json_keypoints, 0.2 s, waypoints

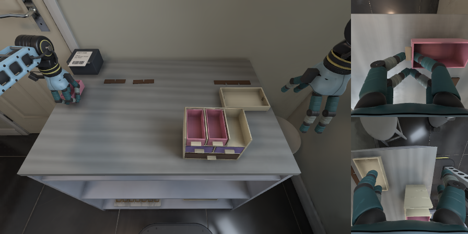R 427 -344 178, 0 0 -100, -100 5 0, 112, tips 19 -71 129, 19 71 129, -19 71 129, -19 -71 129. L 586 408 41, 0 0 -100, 100 0 0, 8, tips 19 11 131, 19 -13 131, -19 -4 128, -19 6 129. Base. Head 0 53. Camera 128 0 528, 60 0 -80, 0 -100 0
{"right": {"points": [426.2, -343.9, 298.0, 492.5, -347.4, 178.3, 360.9, -341.3, 177.7], "thumb": [18.6, -70.8, 128.6], "index": [18.6, 71.2, 128.8], "middle": [-18.6, 70.7, 128.8], "ring": [-18.6, -70.8, 128.8]}, "left": {"points": [585.8, 408.1, 160.5, 600.2, 408.2, 40.5, 572.0, 408.4, 40.5], "thumb": [18.8, 11.0, 130.6], "index": [18.6, -13.4, 130.9], "middle": [-18.6, -4.5, 128.4], "ring": [-18.6, 6.3, 128.6]}, "base": [0.0, 0.0, 0.000], "head": [-0.001, 0.920]}

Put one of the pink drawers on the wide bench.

{"right": {"points": [426.2, -344.5, 297.9, 492.6, -347.9, 178.2, 361.0, -341.8, 177.6], "thumb": [18.6, -71.2, 128.4], "index": [18.6, 71.8, 128.1], "middle": [-18.6, 70.8, 128.5], "ring": [-18.6, -71.7, 128.0]}, "left": {"points": [585.7, 407.9, 156.8, 596.1, 408.1, 36.8, 576.1, 408.2, 36.8], "thumb": [18.8, -2.6, 124.4], "index": [18.6, 9.1, 120.1], "middle": [-18.6, 10.6, 119.6], "ring": [-18.6, -8.5, 120.1]}, "base": [0.3, 0.0, 0.000]}
